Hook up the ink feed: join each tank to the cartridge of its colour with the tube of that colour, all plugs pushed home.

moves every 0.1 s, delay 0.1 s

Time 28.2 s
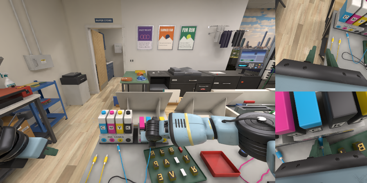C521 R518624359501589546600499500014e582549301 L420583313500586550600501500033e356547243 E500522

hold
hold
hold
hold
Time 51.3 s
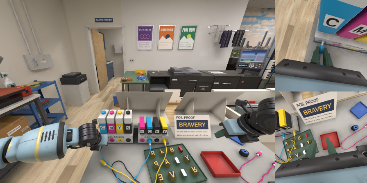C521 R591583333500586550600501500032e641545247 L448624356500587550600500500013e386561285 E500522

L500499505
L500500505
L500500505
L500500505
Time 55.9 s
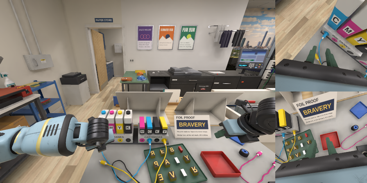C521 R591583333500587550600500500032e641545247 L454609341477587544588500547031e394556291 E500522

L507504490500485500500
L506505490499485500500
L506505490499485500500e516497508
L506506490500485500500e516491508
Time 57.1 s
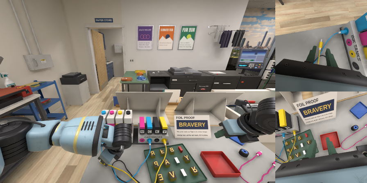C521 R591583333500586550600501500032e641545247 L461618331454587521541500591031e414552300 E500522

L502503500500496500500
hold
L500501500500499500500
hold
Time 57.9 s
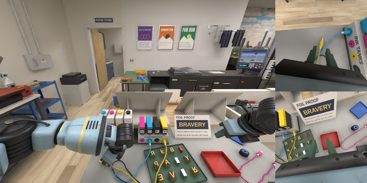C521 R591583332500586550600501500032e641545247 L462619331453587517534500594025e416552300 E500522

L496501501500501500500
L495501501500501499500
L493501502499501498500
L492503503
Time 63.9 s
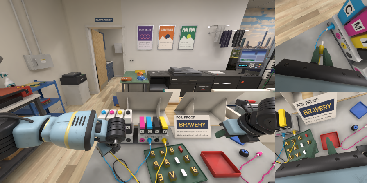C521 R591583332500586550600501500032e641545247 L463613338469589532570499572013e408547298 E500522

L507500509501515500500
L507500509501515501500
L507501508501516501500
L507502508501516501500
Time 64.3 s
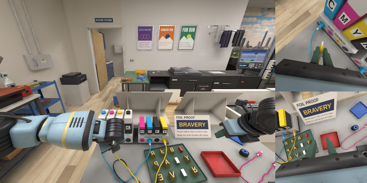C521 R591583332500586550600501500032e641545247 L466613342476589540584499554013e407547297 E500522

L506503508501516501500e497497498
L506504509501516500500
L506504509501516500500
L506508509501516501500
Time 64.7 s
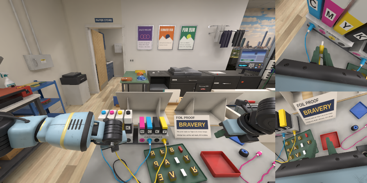C521 R591583333500586550600501500032e641545247 L469614346486588546595499532013e406546297 E500522

L506509510501515501500
L506512509501514500500
L505514508501512500500
L504514508501509500500
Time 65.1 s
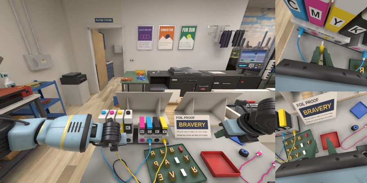C521 R591584333500586550600501500032e641545247 L471618350495587549600500510013e405549296 E500522

L503514507500505500500
L502512505500503500500
L501509503
L500505501
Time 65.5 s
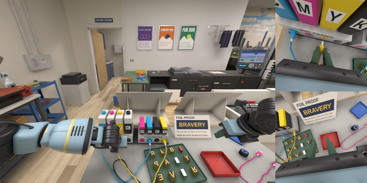C521 R591584333500586550600501500032e641545247 L473624353500587550600500500013e405552297 E500522

hold
hold
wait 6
L500499502
L501499503
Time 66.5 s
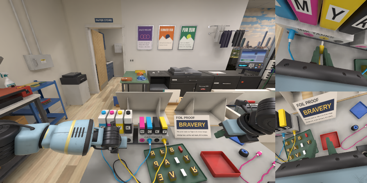C521 R591584333500586550600501500032e641545247 L473625353500587550600500500013e406553297 E500522

L501499504
L500499504
L500500503
L500500503
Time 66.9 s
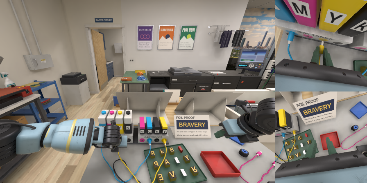C521 R591584333500586550600501500032e641545247 L473625354500587550600500500013e406553297 E500522

L500500503
L500500503
L500500503
L500500503
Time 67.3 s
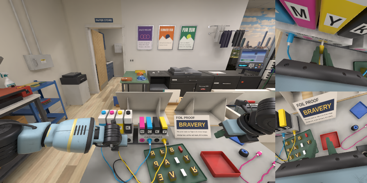C521 R591584333500586550600501500032e641545247 L473625356500587550600500500013e407553297 E500522

L499500503
L499500504
L499500505
L499500505
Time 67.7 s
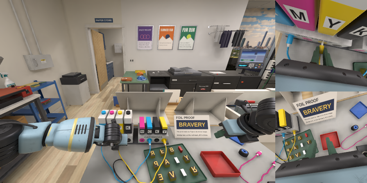C521 R591584333500586550600501500032e641545247 L473625357500587550600500499013e407553298 E500522

L499500506
L499500506
L499500506
L499500506
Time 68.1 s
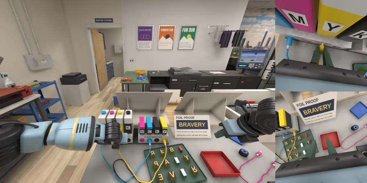C521 R591584333500586550600501500032e641545247 L473625358500587549600500499013e408553298 E500522

L499500507
L499500508
L499500509
L499501508
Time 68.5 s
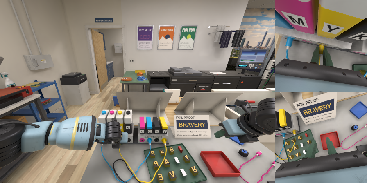C521 R591584333500586550600501500032e641545247 L473625359500587549600500500013e408553298 E500522

hold
hold
hold
L499500504
L499500502
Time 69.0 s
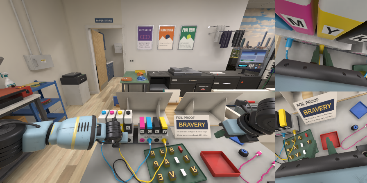C521 R591584333500586550600501500032e641545247 L473625360500587549600500500013e408553298 E500522

L499500501
L499500500
hold
hold
hold
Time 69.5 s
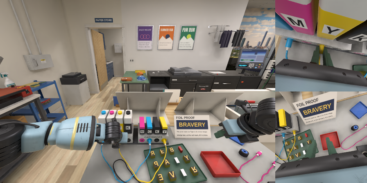C521 R591584333500586550600501500032e641545247 L473625359500587550600500499013e408553298 E500522

hold
hold
L499500499
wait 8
E500508
E500533
E500565
E500593
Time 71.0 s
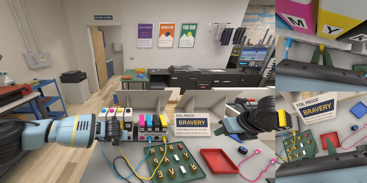C524 R591583333500587550600501500032e641544247 L473624359501587550600500499013e408552298 E500524

E500605
E500594
E500564
hold
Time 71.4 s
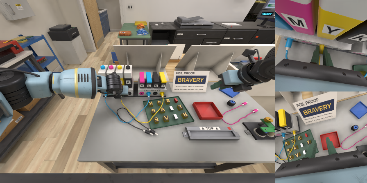C547 R591575337500587550600501500032e641536251 L473616364500587550600500499013e408544302 E500548

hold
hold
L499500498
hold
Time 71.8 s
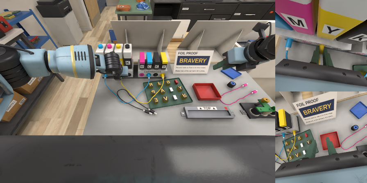C554 R591573339500587550600501500032e641534253 L473614365501586550600500499013e408542304 E500554

hold
L500500500500500500500
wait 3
L500500499500500500515
L500500499500500500513
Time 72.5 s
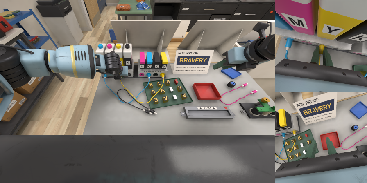C554 R591573339500586550600501500032e641534253 L473614365501586550600500499013e408542304 E500554

hold
hold
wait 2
L500492496
L500482491
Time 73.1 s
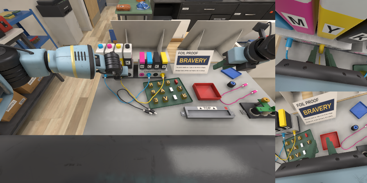C554 R591573339500586550600501500032e641534253 L473614365501586550600500499026e408542304 E500554

L501471484500502501500
L501466477499504501500
L502463473499506500500
L502464472500508500500
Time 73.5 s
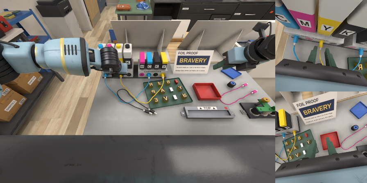C554 R591573339500586550600501500032e641534253 L473603359501587550600500496026e404536302 E500554

L502466470500510500500
L503468469499510500500
L503475474499509500500
L503482481500507500500
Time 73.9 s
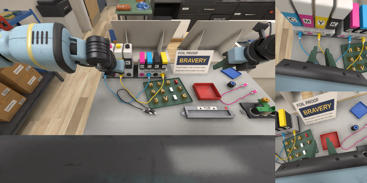C554 R591573339500586550600501500032e641534253 L474588346508587549599500483026e397528298 E500554

L501491490500504500500
hold
hold
hold
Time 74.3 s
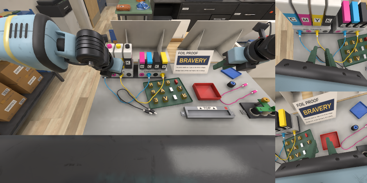C554 R591573339500586550600501500032e641534253 L475583341512586549597500476026e394525296 E500554

hold
L502501499499500500500
L504502496497500498500e502497500
L506503494496500496500
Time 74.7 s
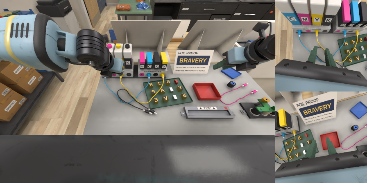C554 R591573339500586550600501500032e641534253 L475583340512587548597500476026e394525296 E500554

L508503492495499495500
L511506489493499493500e501502501
L514505487491499492500
L516505484490498490500e501502501
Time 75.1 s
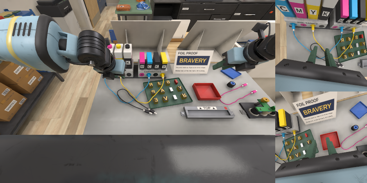C554 R591573339500587550600501500032e641534253 L479585336519590540597489478026e395525296 E500554

L519504481488498488500
L521503479486497487500e501503501
L524501477485496486500
L526499476484495485500e502504502
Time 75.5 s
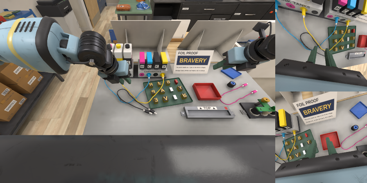C554 R591573339500586550600501500032e641534253 L488587328534591524594469486026e395527297 E500554

L527496475482494484500e501504501
L528491475480493483500e501504501
L530487475478492482500e501505501
L530485477477491481500e501508502
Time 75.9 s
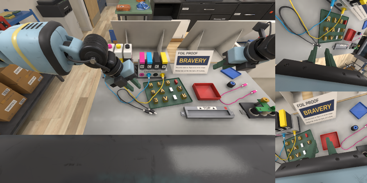C554 R591573339500586550600501500032e641534253 L500584317554584504584446507026e396528298 E500554

L531478480476490481500e501507502
L530475483474488481500e501508502
L529470488473486480500e501508501
L527469493472485480500e500509501
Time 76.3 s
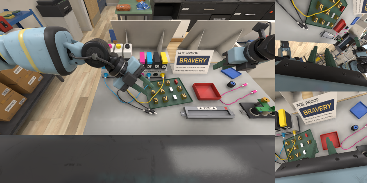C554 R591573339500586550600501500032e641534253 L513574309576563487562434543026e397531298 E500554

L524467499470483481500e501509502
L521466506469482482500e501510502
L518466513468481482500e501510502
L515468520467480483500
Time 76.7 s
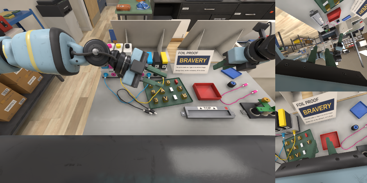C554 R591572339500587550600501500032e641534253 L523559309594533488529450582026e397534299 E500554

L511474526466480484500
L506478531465479485500
L502486535464478487500
L499492537464478489500e502506500
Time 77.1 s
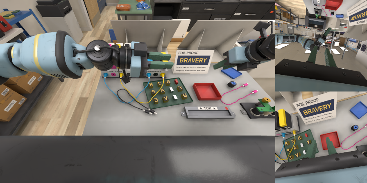C554 R591572339500587550600501500032e641534253 L527548321599509508493497600026e398538299 E500554

L496500536464479490500
L493509538460477491500
L491519534461479493500
L490520527463481494500
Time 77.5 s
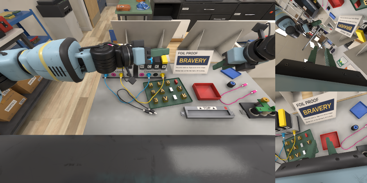C554 R591573339500587550600500500032e641534253 L525550337594508535467551579026e399543300 E500554

L489526521464482495500e502509501
L488531516464483497500e502511501
L488535510464483499500
L488535504466484500500e503507501
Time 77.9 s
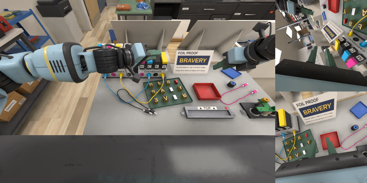C554 R591573339500587550600501500032e641534253 L520562346583526549456584530026e400546300 E500554

L488537498466485501500
L488538493467487502500e503508500
L489535488469488503500
L489534482469489503500e503508500
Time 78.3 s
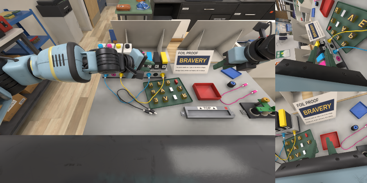C554 R591573339500586550600501500032e641534253 L515578344572552547454585476026e401549301 E500554

L489531478470490504500
L490528475472491505500e503507500
L491524474474493506500
L491521472475494506500
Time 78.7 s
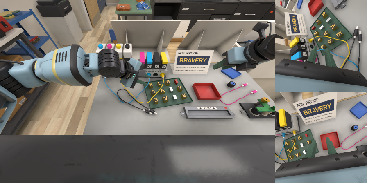C554 R591573339500586550600501500032e641534253 L511591334562573529455563437026e401552301 E500554

L491517472477495506500e502507500
L492513472479496505500
L493511473481497505500
L493508475482497505500
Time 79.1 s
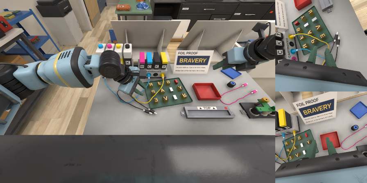C554 R591573339500587550600501500032e641534253 L507598322554584507457535417026e402555300 E500554

L494506477484498505500
L494504480486499504500
L495503482488499504500
L496501485490499503500
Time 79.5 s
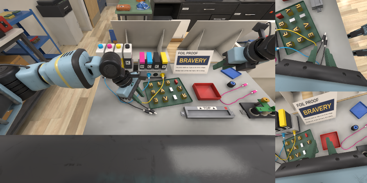C554 R591573339500586550600501500032e641534253 L504600313549587489458512410026e403556300 E500554

L497500488493500502500
L497500491494500502500
L498501494
L499500497498500501500
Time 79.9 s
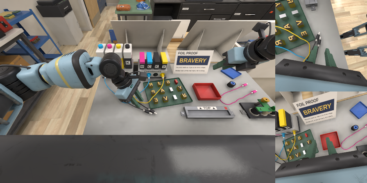C554 R591573339500586550600501500032e641534253 L503601308546587480458501409026e403556300 E500554

hold
hold
hold
L501503501
L501506501
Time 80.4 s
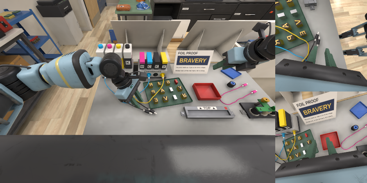C554 R591573339500586550600501500032e641534253 L503601307545587479458500409026e403556300 E500554

L501510500
L501512500
L501516500500500499500
L501518501
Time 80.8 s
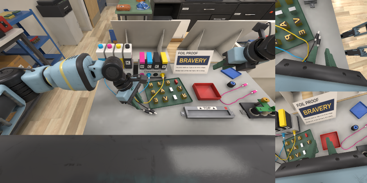C554 R591573339500586550600501500032e641534253 L503605308545587479458500409026e404559300 E500554

L502520501
L503519501
L502520501
L501519501
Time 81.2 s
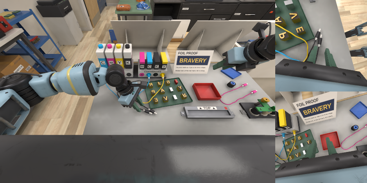C554 R591573339500586550600501500032e641534253 L504614308546586479458500409026e404563299 E500554

L500516499501497500500
L499511496501494500500
L498506493500492500500
L498502492500491500500
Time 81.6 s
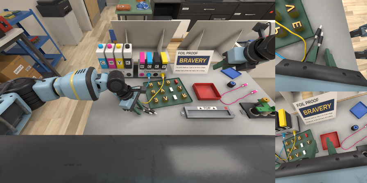C554 R591573339500586550600501500032e641534253 L504620307547586482464501407026e404567298 E500554

L498501493500492500500
L498500495500494500500
hold
L500500499500499500500
